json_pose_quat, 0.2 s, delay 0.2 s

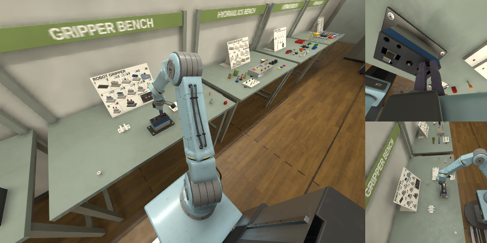R 568 -129 97, 0 0 -100, 75 -66 0, 8. Base. Camera 3 135 664, 54 -42 -73, -62 -78 0
{"arm": {"position": [0.568, -0.129, 0.097], "rotation": [0.002, -0.912, -0.409, 0.001], "gripper": 0.008}, "base": [0.000, 0.000, 0.000]}

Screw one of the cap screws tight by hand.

{"arm": {"position": [0.571, -0.128, 0.097], "rotation": [0.002, -1.000, -0.027, 0.000], "gripper": 0.000}}
